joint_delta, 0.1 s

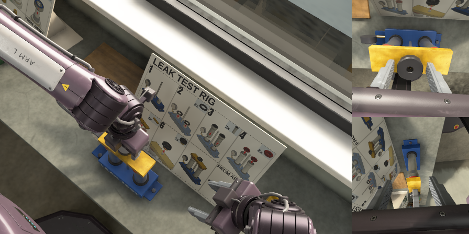R joints -6 105 22 114 -73 50 42, 398 -282 267, 1 59 -81, -100 2 0, 64. L joints 128 4 -107 101 -68 35 6, 395 -55 207, -1 0 -100, -4 -100 0, 55. Torso joints 694. Base. Camera 196 -275 970, 40 21 -89, 61 -79 10

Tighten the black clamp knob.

R501501501500499501500500 L487506513498482490744500 T499 B500500500
